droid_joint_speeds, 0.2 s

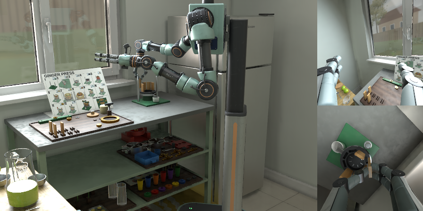R joints 38 32 55 26 -95 -16, 572 -515 178, 4 1 -100, 100 -2 4, 2, tips 0 -10 145, 12 9 146, -12 9 146. L joints -15 8 132 -3 -23 91, 548 250 419, 100 -2 8, -1 -98 -18, 126, tips 0 75 145, 12 -74 147, -12 -74 147. Torso joints 897. Base. Camera -110 1953 650, 21 -94 -26, -98 -21 -1

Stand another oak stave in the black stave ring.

[-0.06, -0.01, -0.04, 0.02, 0.10, -0.41, 1.00, 0.000, 0.000, 0.000, 0.000, 0.000, 0.000, 0.000, 0.000, 0.000, 0.00, 0.00, 0.00, 0.00, 0.00, 0.00, 0.00, 0.000, 0.000, 0.000, 0.000, 0.000, 0.000, 0.000, 0.000, 0.000, 0.000, 0.000, 0.000, 0.00]
